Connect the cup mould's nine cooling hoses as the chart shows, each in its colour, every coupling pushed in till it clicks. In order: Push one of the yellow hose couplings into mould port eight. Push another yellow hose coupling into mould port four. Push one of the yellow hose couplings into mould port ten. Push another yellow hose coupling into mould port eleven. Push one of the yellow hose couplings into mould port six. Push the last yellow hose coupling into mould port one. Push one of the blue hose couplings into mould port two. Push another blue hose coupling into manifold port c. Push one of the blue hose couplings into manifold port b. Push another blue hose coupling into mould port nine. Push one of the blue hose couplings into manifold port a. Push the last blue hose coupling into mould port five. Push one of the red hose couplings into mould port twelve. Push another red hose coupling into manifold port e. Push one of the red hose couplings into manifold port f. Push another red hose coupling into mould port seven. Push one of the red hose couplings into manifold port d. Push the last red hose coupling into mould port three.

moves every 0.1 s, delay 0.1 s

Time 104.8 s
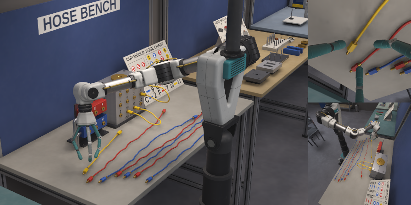C523 R430770728506596473597488477060t500464700i532519700m469518700e514688774

R510499510504515496500
R514499515505520495500
R516499517506524495500
R517499518506525495500
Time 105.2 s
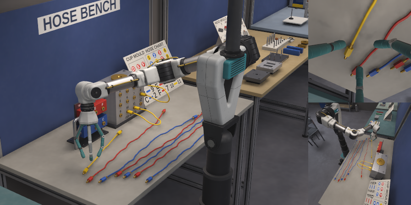C523 R433770732505597476590485459060t500464700i532519700m469518700e517688779

R517498519506526495500
R518498518506526495500
R517498518506526496500
R518499518506526496500
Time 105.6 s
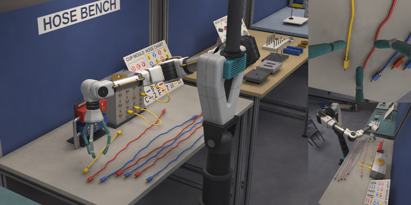C523 R438769738504598481575485436060t500464700i532519700m469518700e521690785

R518499519506526496500
R517499519506527496500
R517498519506527497500
R516498519506527497500e514500516
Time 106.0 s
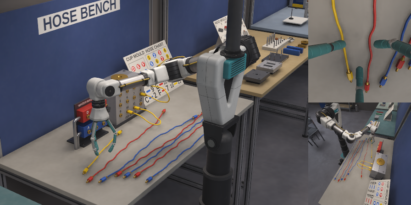C523 R443769744503599486554487417060t500464700i532519700m469518700e526691790

R516498519505526498500e515501516
R516499519505526498500
R516499519505526498500
R515499519505527498500
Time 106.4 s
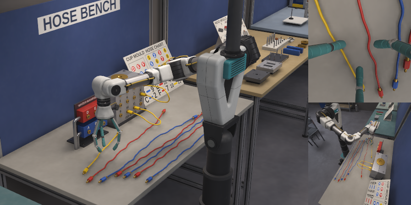C523 R448769751502600491529491405060t500464700i532519700m469518700e531692794

R515499520505527498500
R515499519505527499500
R515499520505527499500
R515498519505526500500
